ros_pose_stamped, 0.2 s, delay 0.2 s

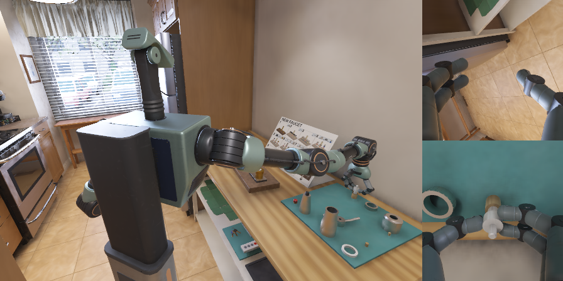R 546 -682 907, 9 -9 -99, 68 74 0, 14, tips 0 -18 129, 12 13 130, -12 13 131. L 458 326 800, 69 13 -72, -71 -8 -70, 60, tips 0 39 145, 12 -38 147, -12 -38 146. Base. Camera -434 -426 1498, 84 40 -37, 42 -91 -5
right_pose: {position: {x: 0.5464, y: -0.6820, z: 0.9072}, orientation: {x: 0.362, y: 0.930, z: -0.025, w: 0.058}}
right_gripper: {position: 0.0142}
right_thumb: {thumb_x: 0.0000, thumb_y: -0.0179, thumb_z: 0.1288}
right_index: {index_x: 0.0115, index_y: 0.0133, index_z: 0.1304}
right_middle: {middle_x: -0.0115, middle_y: 0.0134, middle_z: 0.1305}
left_pose: {position: {x: 0.4584, y: 0.3264, z: 0.8001}, orientation: {x: -0.697, y: 0.610, z: -0.234, w: 0.295}}
left_gripper: {position: 0.0602}
left_thumb: {thumb_x: 0.0000, thumb_y: 0.0391, thumb_z: 0.1453}
left_index: {index_x: 0.0115, index_y: -0.0380, index_z: 0.1468}
left_middle: {middle_x: -0.0115, middle_y: -0.0384, middle_z: 0.1464}
base: {forward: 0.0000, left: 0.0000, turn_left: 0.000}

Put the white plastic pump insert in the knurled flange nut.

right_pose: {position: {x: 0.5457, y: -0.6820, z: 0.9107}, orientation: {x: 0.362, y: 0.930, z: -0.025, w: 0.058}}
right_gripper: {position: 0.0002}
right_thumb: {thumb_x: 0.0000, thumb_y: -0.0144, thumb_z: 0.1271}
right_index: {index_x: 0.0115, index_y: 0.0094, index_z: 0.1285}
right_middle: {middle_x: -0.0115, middle_y: 0.0094, middle_z: 0.1286}
left_pose: {position: {x: 0.4581, y: 0.3264, z: 0.8003}, orientation: {x: -0.697, y: 0.610, z: -0.234, w: 0.295}}
left_thumb: {thumb_x: 0.0000, thumb_y: 0.0394, thumb_z: 0.1453}
left_index: {index_x: 0.0115, index_y: -0.0383, index_z: 0.1467}
left_middle: {middle_x: -0.0115, middle_y: -0.0383, middle_z: 0.1464}
